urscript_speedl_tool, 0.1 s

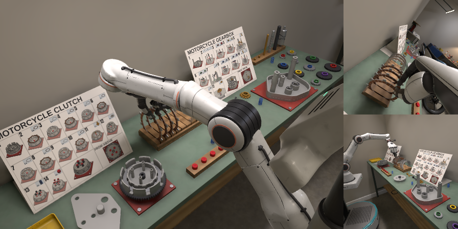R -76 716 903, 8 99 6, 74 -10 66, 0, tips 21 51 177, 22 83 178, 9 62 106, -14 57 94, -30 56 84. Base. Camera 1727, -1 63 78, 100 1 0

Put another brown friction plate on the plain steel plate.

speedl(in_tool([0.005, -0.004, 0.024, 0.00, 0.00, 0.00]), a=5)
rq_move(254)
set_thumb([0.000, 0.000, 0.000])
set_index([0.000, 0.000, 0.000])
set_middle([0.000, 0.000, 0.000])
set_ring([0.000, 0.000, 0.000])
set_little([0.000, 0.000, 0.000])
set_base([0.000, 0.000, 0.00])
